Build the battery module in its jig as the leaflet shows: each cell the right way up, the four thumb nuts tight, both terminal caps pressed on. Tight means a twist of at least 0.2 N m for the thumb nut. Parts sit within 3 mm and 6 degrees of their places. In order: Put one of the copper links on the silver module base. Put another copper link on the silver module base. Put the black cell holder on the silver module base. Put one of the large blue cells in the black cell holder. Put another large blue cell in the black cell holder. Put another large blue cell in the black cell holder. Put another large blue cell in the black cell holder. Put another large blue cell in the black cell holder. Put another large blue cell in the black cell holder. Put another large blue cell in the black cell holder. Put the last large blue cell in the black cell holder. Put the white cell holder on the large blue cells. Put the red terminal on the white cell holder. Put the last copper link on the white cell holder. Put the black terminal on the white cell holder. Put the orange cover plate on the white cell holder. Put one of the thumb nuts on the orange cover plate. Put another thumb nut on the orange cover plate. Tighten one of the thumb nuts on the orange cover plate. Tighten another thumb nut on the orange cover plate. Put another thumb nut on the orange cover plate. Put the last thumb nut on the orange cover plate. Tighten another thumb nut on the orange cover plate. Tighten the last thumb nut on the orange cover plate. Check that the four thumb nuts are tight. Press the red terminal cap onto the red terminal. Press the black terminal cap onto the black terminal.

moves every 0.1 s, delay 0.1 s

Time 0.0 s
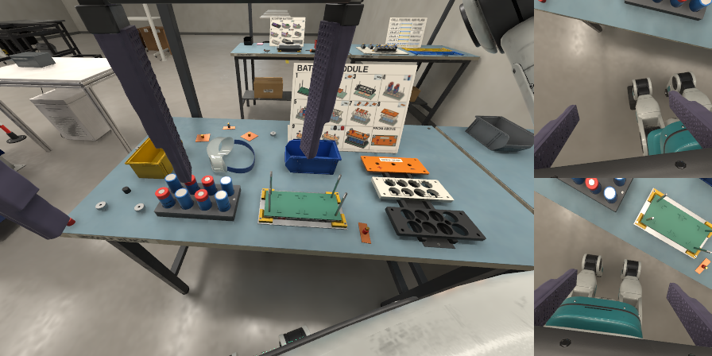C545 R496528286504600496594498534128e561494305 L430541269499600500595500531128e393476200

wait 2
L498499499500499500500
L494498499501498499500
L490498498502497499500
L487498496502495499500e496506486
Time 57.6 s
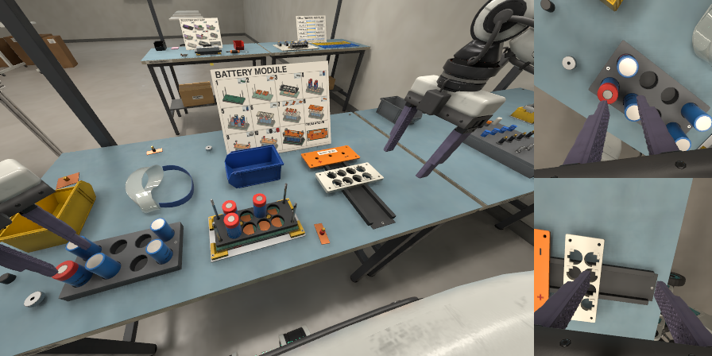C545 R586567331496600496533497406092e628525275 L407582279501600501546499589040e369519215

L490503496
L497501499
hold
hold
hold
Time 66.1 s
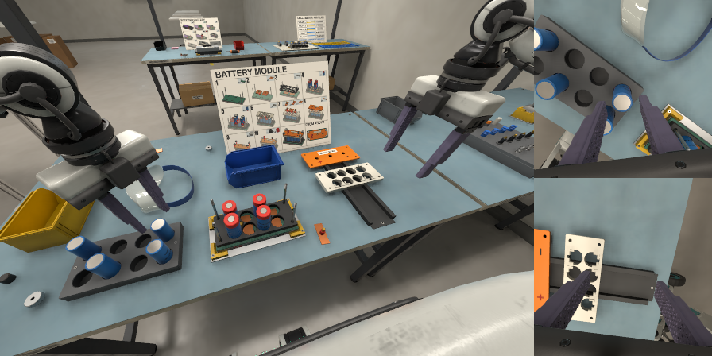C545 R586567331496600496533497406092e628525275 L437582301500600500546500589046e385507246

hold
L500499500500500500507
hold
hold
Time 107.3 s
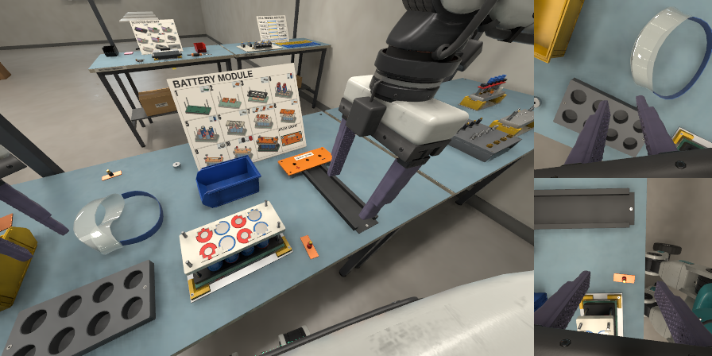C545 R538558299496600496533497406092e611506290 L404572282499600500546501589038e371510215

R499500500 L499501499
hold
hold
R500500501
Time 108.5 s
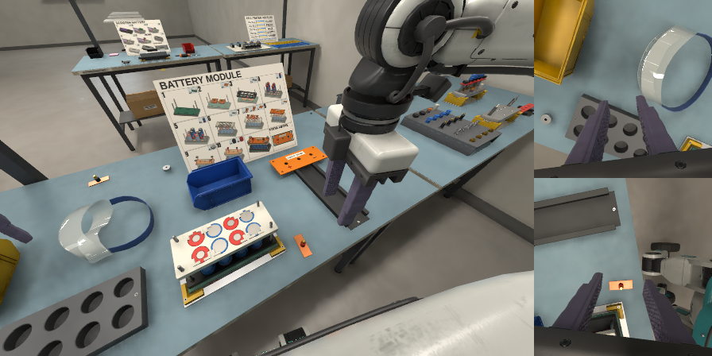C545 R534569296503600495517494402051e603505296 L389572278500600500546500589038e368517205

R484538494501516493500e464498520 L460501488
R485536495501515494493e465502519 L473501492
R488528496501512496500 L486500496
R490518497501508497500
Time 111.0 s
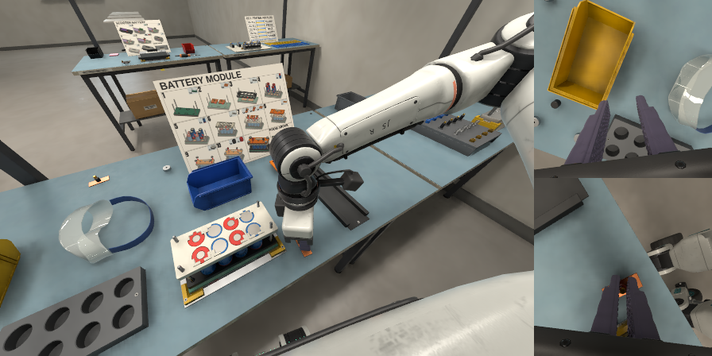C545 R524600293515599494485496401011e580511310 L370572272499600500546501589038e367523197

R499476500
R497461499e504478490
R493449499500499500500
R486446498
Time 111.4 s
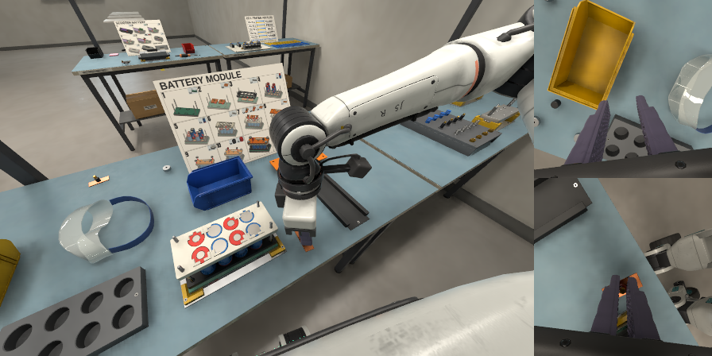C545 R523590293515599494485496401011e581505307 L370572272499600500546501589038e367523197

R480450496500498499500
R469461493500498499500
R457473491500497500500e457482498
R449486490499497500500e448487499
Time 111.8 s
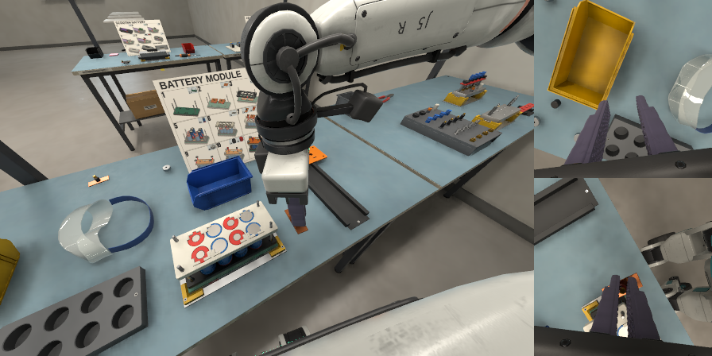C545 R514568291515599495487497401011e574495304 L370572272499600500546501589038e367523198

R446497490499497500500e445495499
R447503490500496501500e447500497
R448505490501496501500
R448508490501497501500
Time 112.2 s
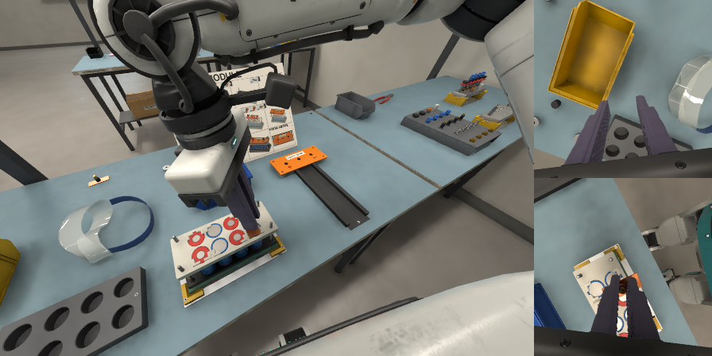C545 R491565287517598495493496400011e550492303 L370572272499600500546501589038e367523197

R450512491500497501500
R464515495
R481516498500499502500
R493511500
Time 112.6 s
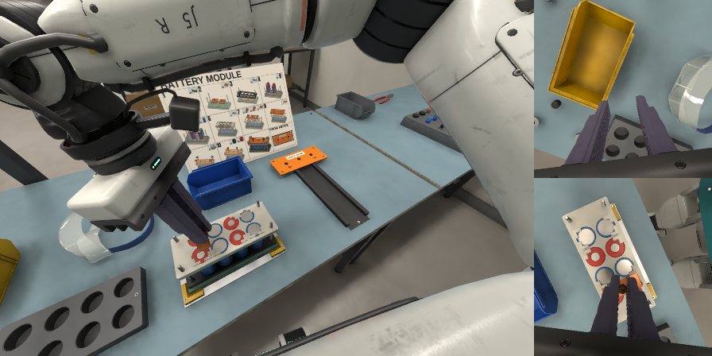C545 R471570283517598496497496400011e530496299 L370572272499600500546501589038e368523198

hold
hold
hold
R500506498500500499500 L490501506500500501503
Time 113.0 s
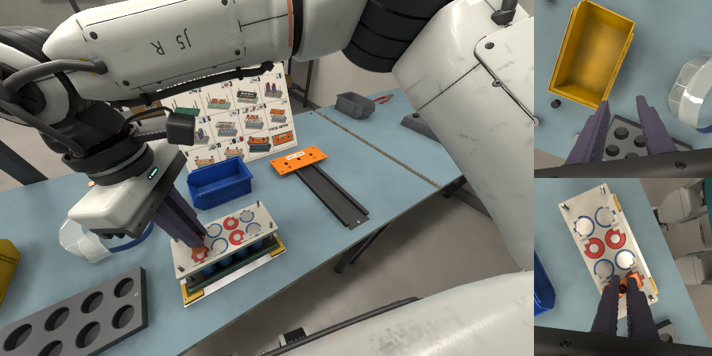C545 R469573283515599496497496400011e529497300 L370572272499600500546501589038e367523198

R500511497 L479504512501500502497
R499510498 L467507519502499503500
R499507500 L458509523502499504495e501490515
R500504500 L454508525502499505500
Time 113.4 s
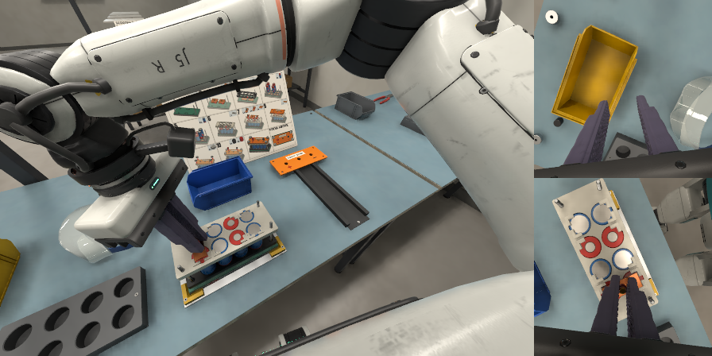C545 R469576282516599496497496400011e527499300 L359574278496600501545500589041e367522201

R500503499500501500514 L451507525503499506500
R500502499500501500511 L451510525503499506500
R500500500 L451513526503499505497
R499491500 L452517527503499505507
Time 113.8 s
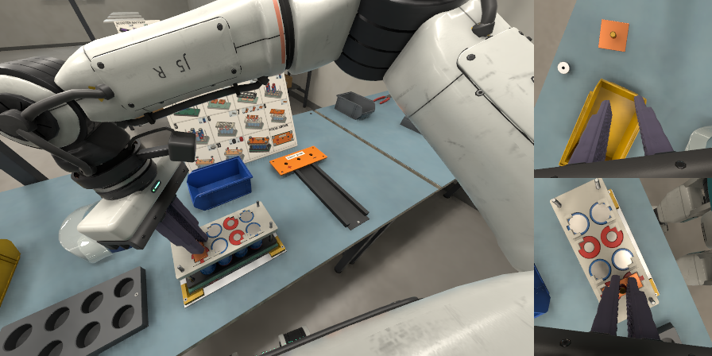C545 R469577282516599496496497400011e527499300 L340577288490599504544501590033e368518210

R499479501 L453520527503499506500
R504466503 L457524524503499506500
R513459506 L463528521503499505500
R528466512500500501500e533482502 L475528514
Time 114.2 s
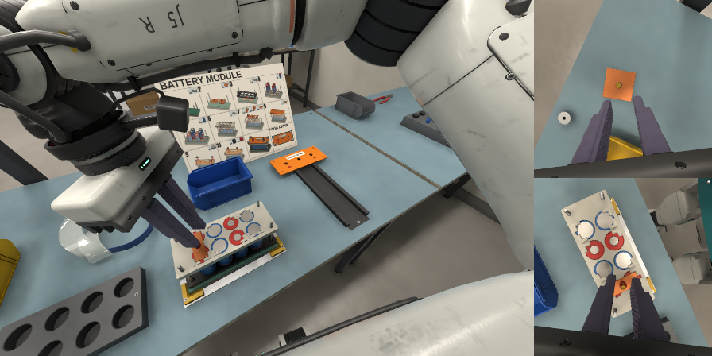C545 R470566283516599496496496400022e529496299 L318587300483598507542500591030e371519226

R541480518500499502500 L488524507502500502503
R547492521500500503500 L495513503501500502500
R548499520500500502500 L499504501500500501495
R548503520500500502500
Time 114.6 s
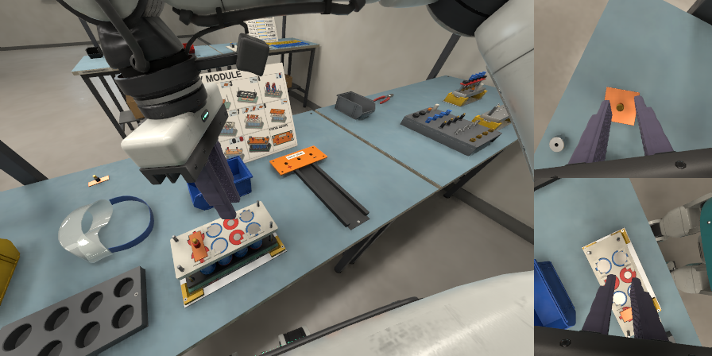C545 R485558290512599496497497400022e548491302 L313595303481598509542500591033e372524233

R547505521500500502500
R546507521500500502500e552509500 L500500500501500501505
R545507520500500502500
R545505519500500502500
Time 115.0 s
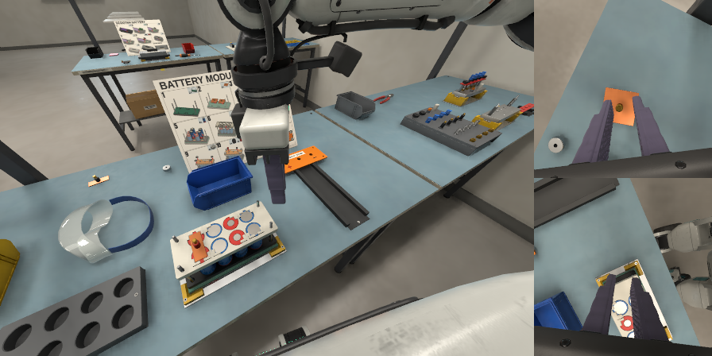C545 R509561300507600497497497400022e573495304 L313595303480598509542500591028e372524232

R545505520500500502500
R545505519500500502500
R546505518501500502500
R547505520501500501500e542518480
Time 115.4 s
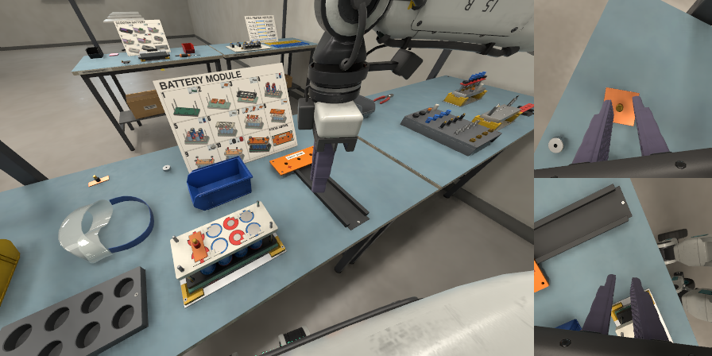C545 R526562307503600496497497400022e595503300 L313595303480598509542500591028e372524232

R547506521500500501500e539519478
R546507521500500502500e535520477
R545507520501500502500
R544505520501500502500
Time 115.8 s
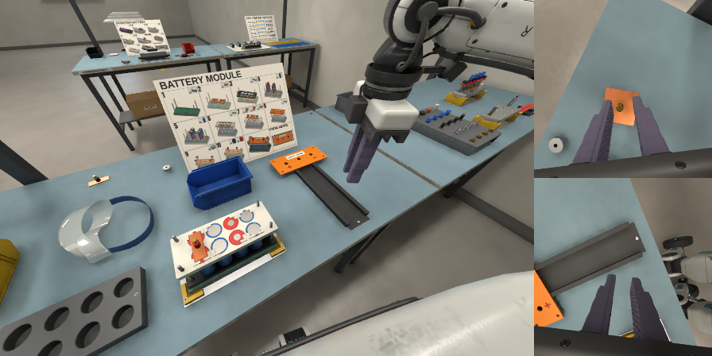C545 R550566317499600497497497400022e613512290 L313595303480598509542500591028e372524232

R541504520500500502500
R533503517
R524502512501500500500
R512500506
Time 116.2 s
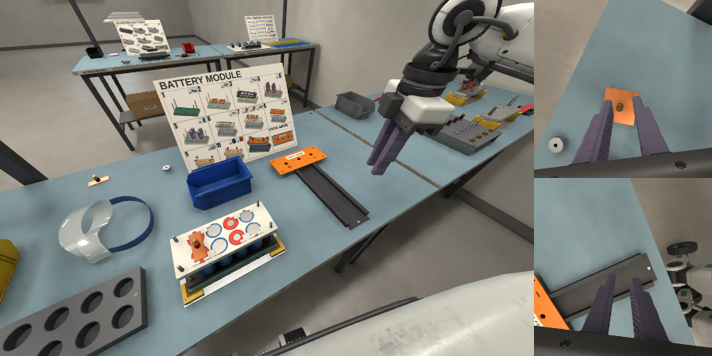C545 R566567325496600497498497400022e622520282 L313595303480598509542500591028e372524232

hold
R500500500
hold
L500501499
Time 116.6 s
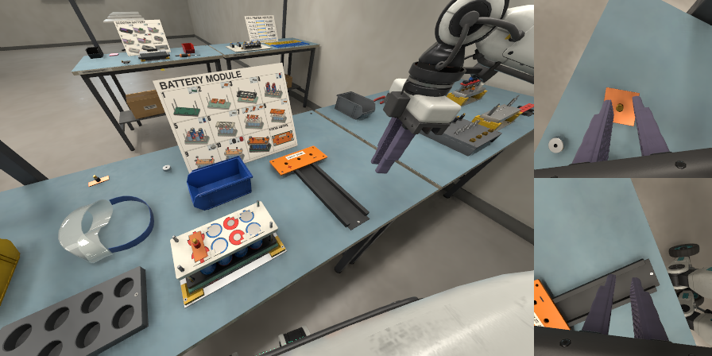C545 R568567326496600498498498400022e624521281 L313595303480598509542500591028e372524232

L499506497
L497512494499500499500
L498515494
L499515497
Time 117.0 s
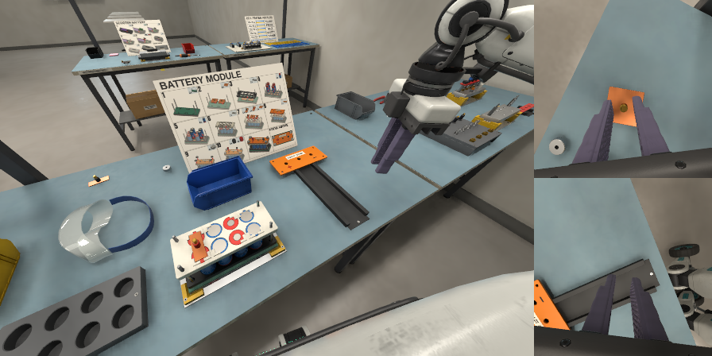C545 R568567326496600498498498400022e624521281 L312599301481598508542500591028e372525232

L499512498
L500507499
hold
hold
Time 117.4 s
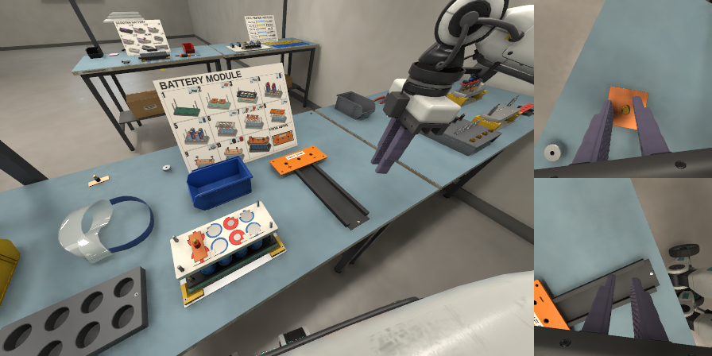C545 R568567326496600498498498400022e624521281 L312603300481598509542500591028e371527231

hold
L499500500500500500472
hold
hold
hold
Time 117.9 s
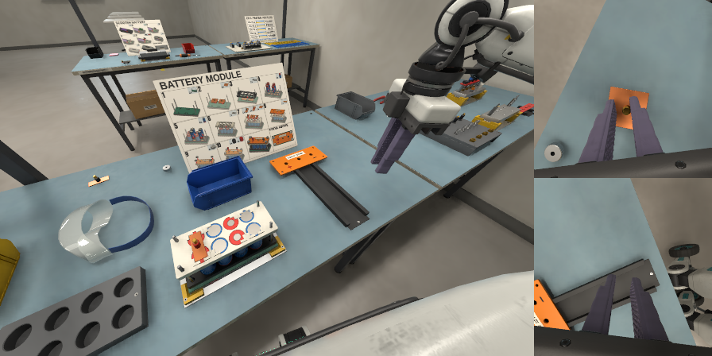C545 R568567326496600498498498400022e623521281 L312603300481598509542500591012e371527231

hold
hold
L500494500
L500484500
L505470500e501483494
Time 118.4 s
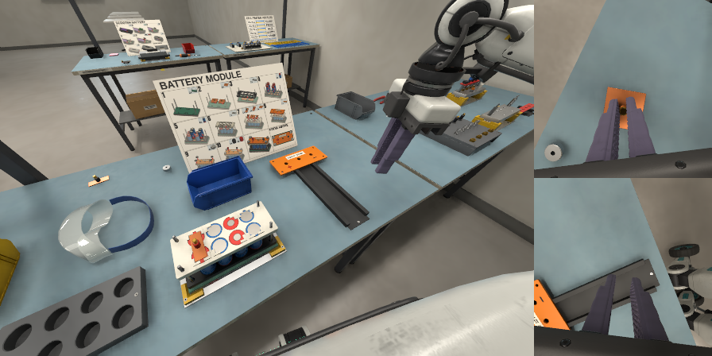C545 R568567326496600498498498400022e624521281 L312603300481598508542500591011e371527231

L513458499
L525457498500501500500
L537465497500502500500
L548476497500503499500
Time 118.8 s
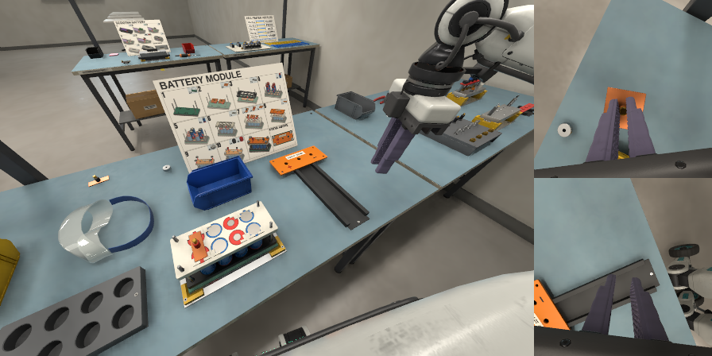C545 R568567326496600498498498400022e623521281 L318587300481598509543500590011e371519226

L556486497499503499500
L559492497499503499500
L558494498500503499500
L556494498500503499500e500496494
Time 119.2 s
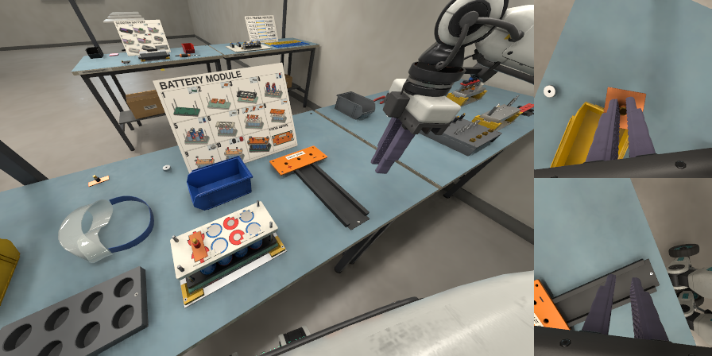C545 R568567326496600498498498400022e623521281 L341579299480598510547501588011e369516215

L555494497499503498500e501494497
L556494498499503498500e502493502
L556494499500503499500e503492506
L555494499500503499500e504490509
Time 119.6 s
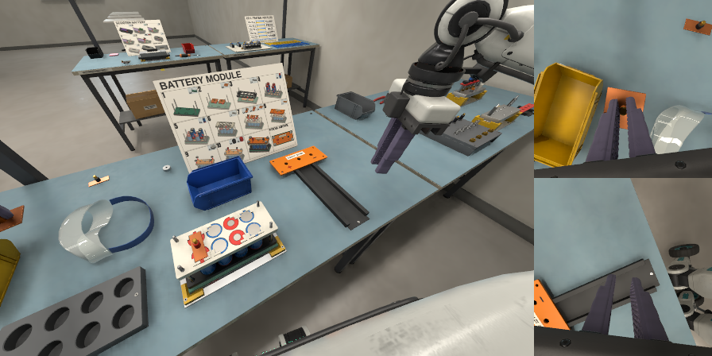C545 R568567326496600498498498400022e623521281 L366576298481598511551500586011e369514214

L554494498499503499500e506487513
L554495497499503499500
L555496496500503499500
L556496496500503499500
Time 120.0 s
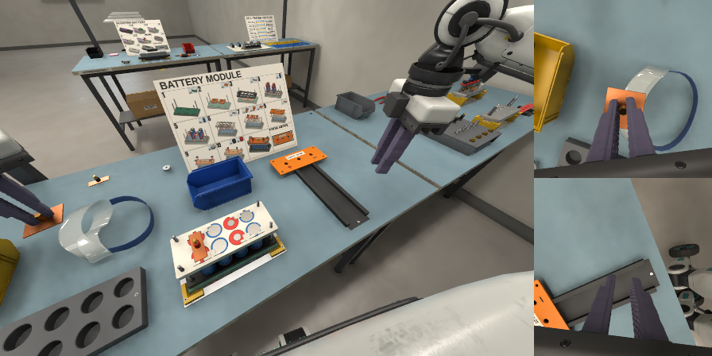C545 R568567326496600498498498400022e623521281 L387574297482598511554501584011e372509219

L557494497500503499500e514482524
L558494498500503499500e518478526
L557495499500503499500e522479529
L556496499500503499500e524481530
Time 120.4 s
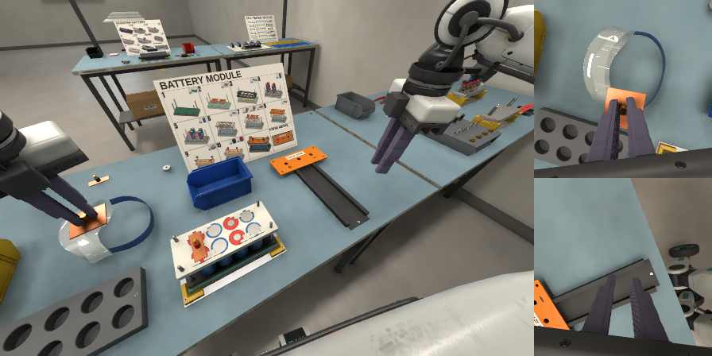C545 R568567326496600498498498400022e623521281 L415571296482598512558500581011e378501229

L555496498500503499500e527482530
L555495497500503499500e530483529
L555495497500503499500e533484528
L556495498500503499500e537485528
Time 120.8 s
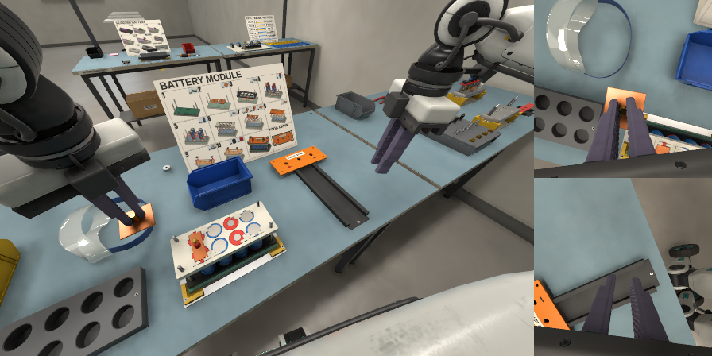C545 R568567326496600498498498400022e623521281 L439569295483598513561500579011e390493242

L555497498500503499500e539487526
L554502497500503499500e541490525
L554508498500503499500e543494525
L543513499500503499500e536499521
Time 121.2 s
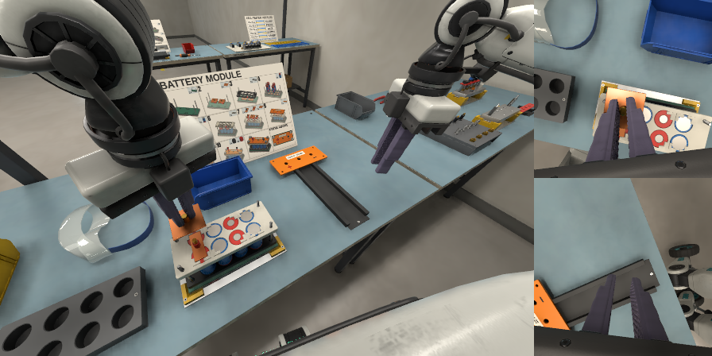C545 R568567326496600498498498400022e623521281 L460568294483598513564501577011e408486254

L523519499
L507516499
L501508500
hold
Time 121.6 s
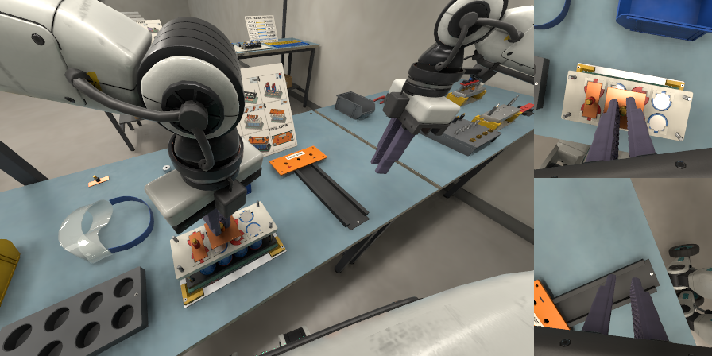C545 R568568326496600498498498400022e623521281 L475575293484598514567500575011e418487261

hold
hold
L500505501
L500510502501501501500
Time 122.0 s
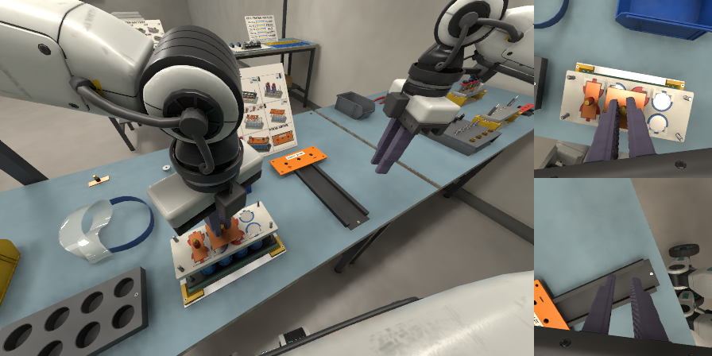C545 R568568326496600498498498400022e624521281 L476576293485598514567500574011e418488262

L500509501
L500506500500500500500
L500504500
L499503500500500500514
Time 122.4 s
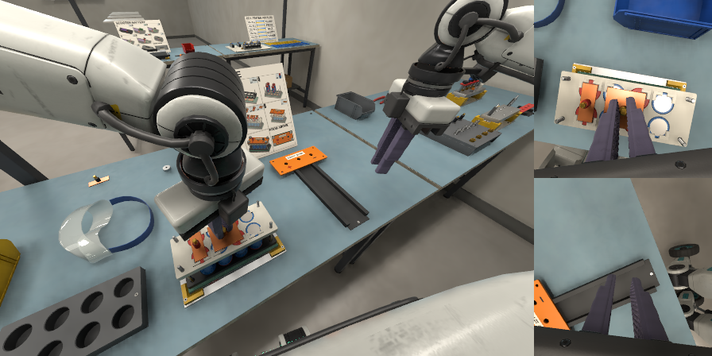C545 R568568326496600498498498400022e623521281 L476580294484598515567500574011e419489263

L499502499500500500511
hold
hold
hold
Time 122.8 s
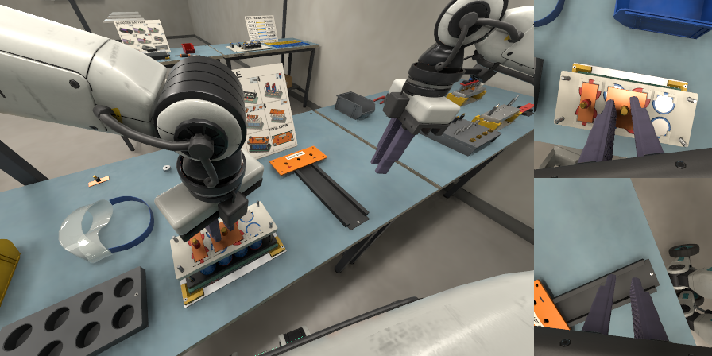C545 R568568326496600498498498400022e623521281 L476580294484598515567500574021e419489263

hold
L500499500
L499490500
L496481502
L482480510
L465485519501500501504
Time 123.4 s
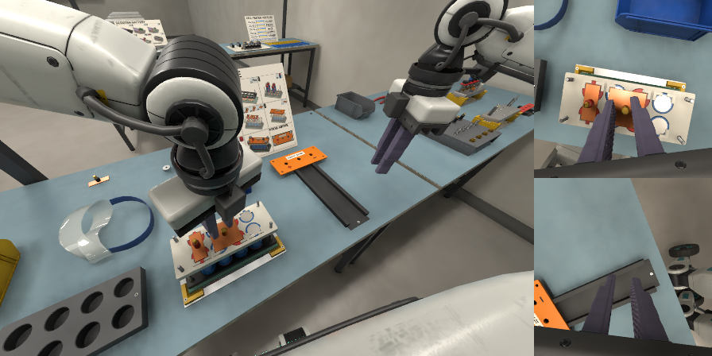C545 R568568326496600498498498400022e623521281 L475576294484598515567500574022e418488262

L454494524e470504485
L451500524501499502500
L451501525502499502497
L451501525
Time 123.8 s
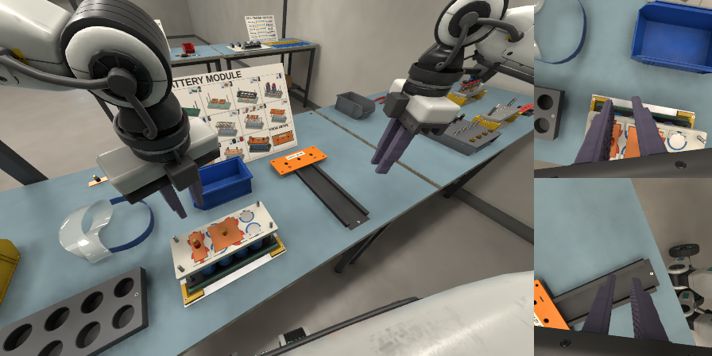C545 R568568326496600498498498400022e624521281 L457572303483597516567500574026e405490255

L450503525501499502500
L450505526
L451505526502500502500
L452505526502500502500e487509492
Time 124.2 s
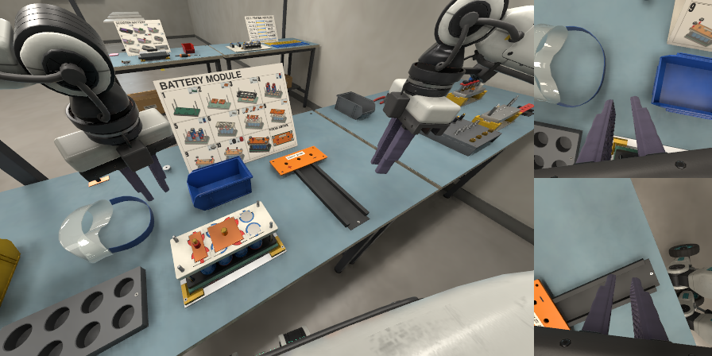C545 R568567326496600498498498400022e624521281 L437573313481597517566500575023e394496250

L452505526502499502500
L451504525502499502500
L449504525502499502505
L449503525502499502503
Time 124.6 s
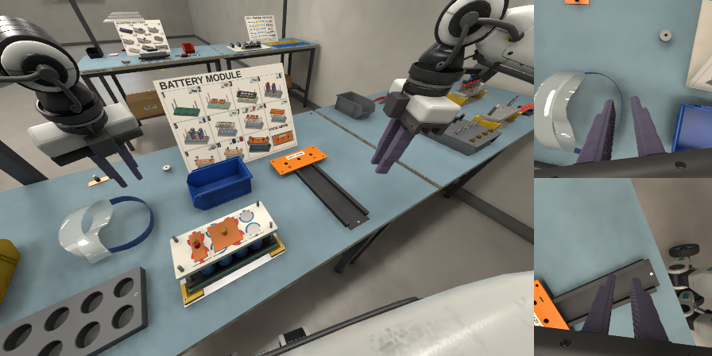C545 R568567326496600498498498400022e623521281 L413576326479596519566500575023e388501247

L451504525
L453505525502500502503
L452506524
L451506523502500502500
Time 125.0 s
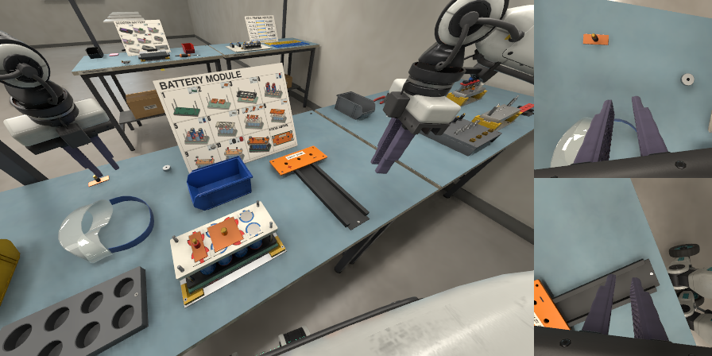C545 R568567326496600498498498400022e624521281 L391577337477595520565500576026e386507248

L452507523502499502500
L454509522502499502500
L458517521
L464525518502500502500
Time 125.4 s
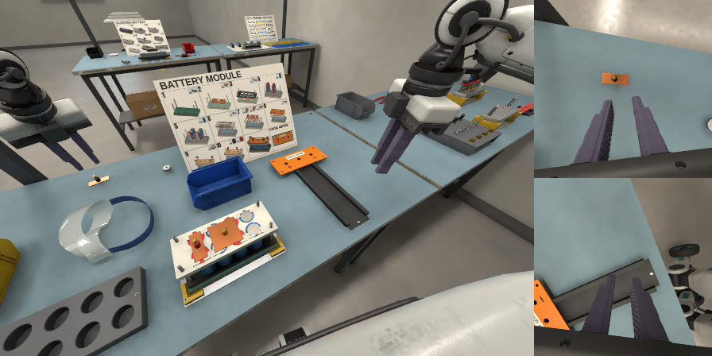C545 R568567326496600498498498400022e624521281 L371580345475595521564500577027e387513253

L477526513
L490522508
L498512504
hold
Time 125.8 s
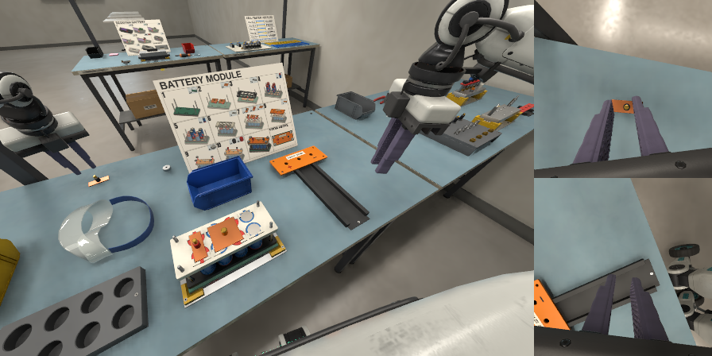C545 R568567326496600498498498400022e624521281 L358591352474594522564500577027e390522259

hold
hold
hold
L501509501
